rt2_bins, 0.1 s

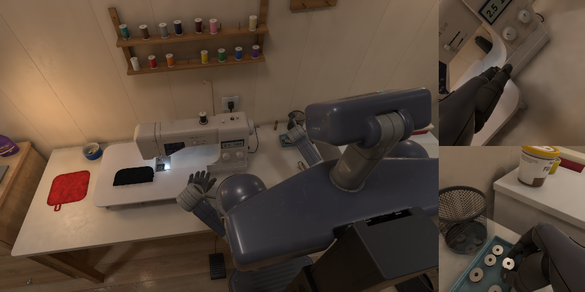R 564 -262 765, 42 4 -90, 6 -100 -2, 7, tips 15 31 124, 15 62 125, 6 44 68, -10 41 60, -22 40 55. L 301 298 865, 2 5 -100, -95 32 0, 29, tips 56 -104 74, 27 -143 96, 4 -153 102, -18 -145 98, -40 -123 85. Base. Camera -180 307 1749, 63 -12 -77, -22 -97 -4

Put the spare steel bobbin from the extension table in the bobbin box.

0 128 128 127 128 128 128 255 128 128 128 128 128 128 128 128 128 128 128 128 128 128 128 128 128 128 128 128 128 179 128 128 128 128 128 128 128 128 128 128 128 128 128 128 128 128 128 128
